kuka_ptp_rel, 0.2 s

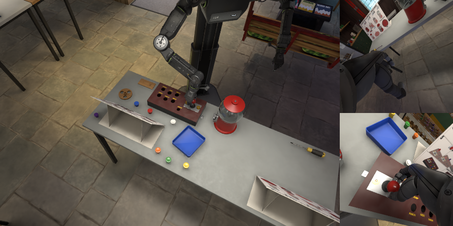R joints 37 48 -68 92 39 -74 100, 456 -261 921, -22 30 -93, 57 -73 -37, 29, tips 12 18 105, 20 60 105, 5 59 105, -8 36 48, -18 35 43. L joints -50 65 7 114 48 -22 5, 307 375 953, 0 0 -100, -94 35 0, 33, tips 13 -8 92, 13 -70 93, 5 -37 62, -8 -34 55, -18 -33 50. Torso joints 941. Base. Camera 1244 -587 2090, -53 11 -84, 21 98 0

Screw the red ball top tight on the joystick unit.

R: PTP_REL {A1 1.03, A2 1.07, A3 -1.96, A4 0.23, A5 0.61, A6 4.52, A7 -11.57}
R: GRIP(31.7)
R: SET_thumb({thumb_x -1.1, thumb_y -5.5, thumb_z 0.1})
R: SET_index({index_x 0.0, index_y 2.1, index_z 0.0})
R: SET_middle({middle_x -0.6, middle_y 3.2, middle_z 0.1})
R: SET_little({little_x -0.2, little_y 0.2, little_z 1.6})
L: PTP_REL {A1 -0.10, A2 0.00, A3 0.07, A4 0.02, A5 0.00, A6 0.05, A7 -0.01}
L: GRIP(33.1)
